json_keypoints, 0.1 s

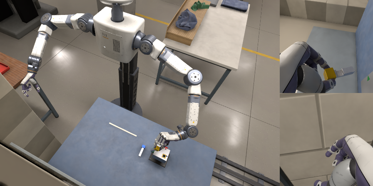R 549 -403 198, 36 57 -74, 90 -43 11, 37, tips 14 11 124, 15 82 125, 6 43 74, -10 40 66, -21 39 60. L 509 516 190, 79 -23 -56, -8 88 -46, 9, tips 15 -28 124, 16 -60 125, 6 -45 63, -9 -42 57, -20 -38 54. Base. Camera 899 510 1224, -55 -20 -81, -43 90 6
{"right": {"points": [505.8, -471.3, 286.9, 523.4, -391.0, 194.9, 574.5, -415.2, 201.2], "thumb": [14.5, 11.1, 124.1], "index": [14.8, 82.5, 125.2], "middle": [6.4, 43.5, 74.1], "ring": [-10.0, 39.9, 65.9], "little": [-21.0, 39.2, 59.9]}, "left": {"points": [413.6, 543.1, 258.1, 507.8, 528.9, 183.7, 510.1, 503.0, 197.2], "thumb": [15.2, -28.5, 124.1], "index": [15.5, -60.4, 125.1], "middle": [6.4, -45.2, 63.1], "ring": [-9.5, -41.7, 56.9], "little": [-20.1, -38.0, 54.2]}, "base": [0.0, 0.0, 0.000]}

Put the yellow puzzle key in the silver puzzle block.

{"right": {"points": [505.7, -471.4, 287.0, 523.2, -391.1, 195.0, 574.4, -415.3, 201.2], "thumb": [14.5, 11.2, 124.1], "index": [14.8, 82.8, 125.4], "middle": [6.4, 43.7, 73.6], "ring": [-10.1, 39.8, 65.8], "little": [-20.6, 39.3, 60.0]}, "left": {"points": [418.3, 556.9, 266.0, 509.4, 549.7, 187.6, 510.4, 530.5, 193.1], "thumb": [21.0, -67.6, 105.9], "index": [23.3, -24.5, 105.1], "middle": [6.3, -45.2, 63.1], "ring": [-9.7, -41.9, 56.3], "little": [-19.6, -38.6, 54.6]}, "base": [0.0, 0.2, 0.000]}
